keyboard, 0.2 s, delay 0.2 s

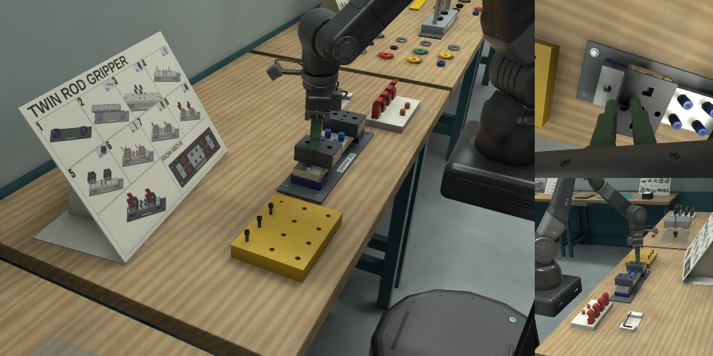R 104 519 963, 0 100 0, 9 0 100, 15. Base. Camera 616, 1 53 85, 100 -1 0

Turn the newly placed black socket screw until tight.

> q26
